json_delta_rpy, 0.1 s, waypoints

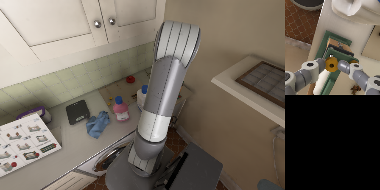R 278 -473 246, 2 1 -100, 100 4 2, 21, tips 0 -25 175, 30 95 176, 0 19 177, -30 94 177. Base. Head -49 49. Camera -9 98 861, 43 -49 -76, -75 -66 0

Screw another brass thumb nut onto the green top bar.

{"arm": {"position": {"x": -0.2, "y": 1.0, "z": -3.7}, "rotation": {"roll": 0.1, "pitch": 0.7, "yaw": 0.0}, "grip": 0.04, "thumb": {"thumb_x": 0.0, "thumb_y": 9.1, "thumb_z": -3.2}, "index": {"index_x": 0.0, "index_y": -0.2, "index_z": 0.1}, "middle": {"middle_x": 0.0, "middle_y": -13.0, "middle_z": -4.8}, "ring": {"ring_x": 0.0, "ring_y": -0.1, "ring_z": 0.1}}, "base": {"forward": 0.1, "left": -0.1, "turn_left": 0.1}, "head": {"pan": 0.1, "tilt": 0.0}}
